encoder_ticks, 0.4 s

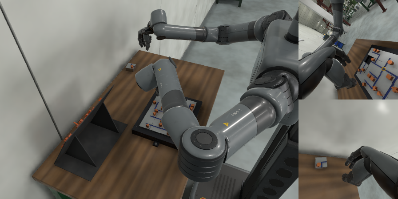R joints 43 38 -35 89 21 -91 69, 686 -245 139, -1 0 -100, 84 -54 -1, 26, tips 17 26 123, 25 68 124, 6 68 125, -13 41 67. L joints 58 84 -58 131 126 -42 -69, 445 83 182, 24 -28 -93, 31 93 -21, 52, tips 17 -13 124, 27 -81 125, 6 -81 125, -13 -40 66. Torso joints 689. Base. Camera 194 770 836, 30 -65 -70, -91 -41 -1
2542,2476,1650,3063,2283,1011,2829,26,17,26,123,25,68,124,6,68,125,-13,41,67,2710,3009,1391,3542,3484,1567,1259,52,17,-13,124,27,-81,125,6,-81,125,-13,-40,66,689,0,0,2048

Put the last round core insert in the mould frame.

2621,2350,1570,2859,2229,1074,2902,26,17,26,123,25,68,125,6,68,125,-13,40,68,2767,3126,1321,3673,3108,1715,1773,52,17,-13,124,27,-81,125,6,-82,125,-13,-40,67,689,0,0,2048
